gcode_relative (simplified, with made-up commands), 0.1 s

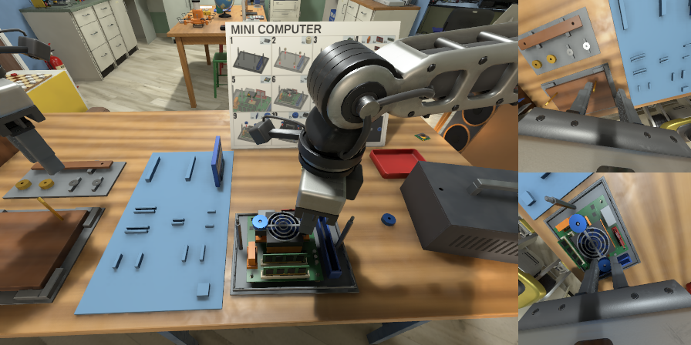R 306 -102 80, 0 1 -100, 94 -35 0, 21. L 410 300 147, 0 0 -100, -57 -82 0, 44. Base. Head -6 45. Camera 121 -7 371, 71 -7 -70, -10 -100 0

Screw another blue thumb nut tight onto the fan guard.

T1 G91 G1 X0.0 Y0.0 Z0.0 A0.0 B0.1 C-12.1 S0.3
